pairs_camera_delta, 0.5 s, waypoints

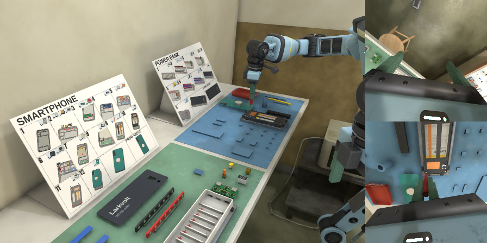R 308 -115 1294, 0 88 47, -35 44 -83, 11. L 318 141 543, 0 89 46, 8 46 -88, 110. Base. Camera 1418, 0 -89 -46

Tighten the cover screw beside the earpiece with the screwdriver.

R: position x=-1 y=+1 z=+0 rotation rx=+0.2 ry=+49.6 rz=+26.3 grip=-5 | L: position x=+0 y=+0 z=+0 | base forward=+0 left=+0 turn_left=+0.0
